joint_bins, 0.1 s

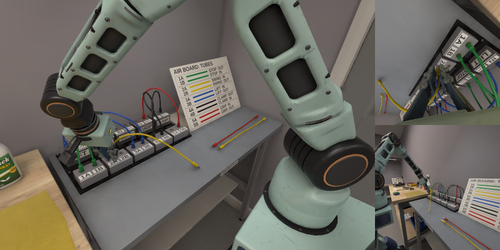R joints -46 34 -17 102 -25 46 102, 521 165 104, 26 -36 -89, 80 60 -1, 11. Torso joints 368. Base. Camera 42 395 518, 53 -67 -52, -77 -64 4

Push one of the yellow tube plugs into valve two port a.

134 126 130 131 124 117 115 0 128 128 128 128
